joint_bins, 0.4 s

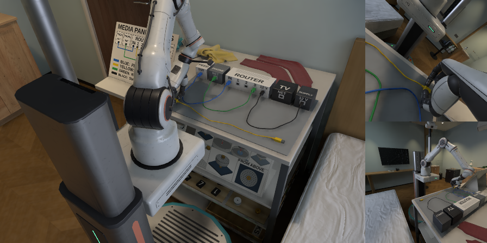R joints -21 44 96 -131 -90 36, 447 226 16, -4 14 -99, -100 6 4, 1, tips 24 50 154, 26 82 156, 9 63 91, -14 60 82, -31 59 74. Torso joints 545. Base. Camera -373 -469 797, 59 48 -65, 58 -81 -8

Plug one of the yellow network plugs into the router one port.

128 123 128 130 122 132 0 128 128 128 128 128 128 128 127 131 128 127 130 129 127 130 128 128 128 128
